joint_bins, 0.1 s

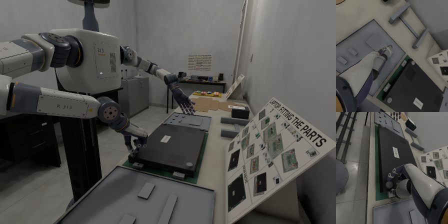R joints 56 72 -88 126 66 -36 -4, 384 -193 36, -1 1 -100, 49 87 0, 7, tips 1 32 124, 29 64 126, 7 45 70, -10 42 63, -22 41 57. L joints 6 78 -29 127 53 -43 129, 465 256 110, 30 -81 -50, -54 -58 61, 30, tips 56 -104 74, 27 -143 97, 4 -154 102, -18 -145 97, -40 -123 85. Torso joints 718. Base. Camera 688 -690 380, -31 90 -30, 94 33 3

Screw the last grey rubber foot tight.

128 128 128 128 128 128 128 7 128 129 128 128 127 128 128 128 128 128 128 128 128 128 128 128 128 128 128 128 128 128 78 128 128 128 128 128 128 128 128 128 128 128 128 128 128 128 128 128 128 128
